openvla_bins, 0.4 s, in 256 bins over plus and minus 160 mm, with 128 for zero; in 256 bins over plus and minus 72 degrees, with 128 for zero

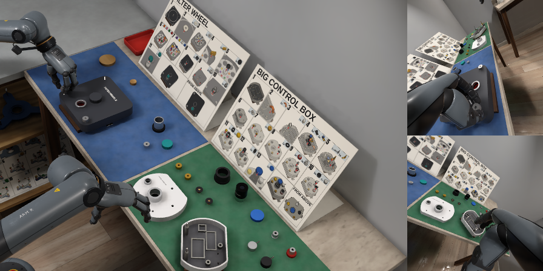R -203 188 1348, -8 70 71, 93 -20 30, 96, tips 17 -13 122, 29 106 123, 6 107 125, -18 107 121. L -461 -159 1844, -8 70 71, -88 -39 28, 13, tips 17 -31 123, 25 -60 125, 6 -61 124, -13 -41 61. Base. Camera 2180, 8 -70 -71

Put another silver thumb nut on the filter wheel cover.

128 128 128 128 128 128 255 128 128 128 128 128 128 128 128 128 128 128 128 128 129 129 128 128 128 0 128 128 128 128 128 128 128 128 128 128 128 128 128 128 128
